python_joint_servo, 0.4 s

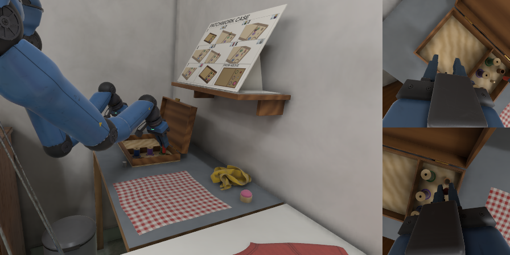R joints -47 43 62 -11 -77 22, 581 267 82, 45 21 -87, 43 -91 0, 14. L joints 38 10 123 4 -98 -5, 472 495 123, 50 28 -82, 50 -86 0, 39. Torso joints 585. Base. Camera 185 -682 420, 47 85 -24, 88 -47 6
right.servo_j([-0.828, 0.757, 1.074, -0.198, -1.350, 0.384])
right.gripper.move(0.014)
left.servo_j([0.655, 0.168, 2.152, 0.078, -1.715, -0.092])
left.gripper.move(0.039)
torso.move(0.585)
base.move(0.000, 0.000, 0.000)

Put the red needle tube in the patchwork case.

right.servo_j([-0.822, 0.853, 0.866, -0.241, -1.255, 0.486])
right.gripper.move(0.000)
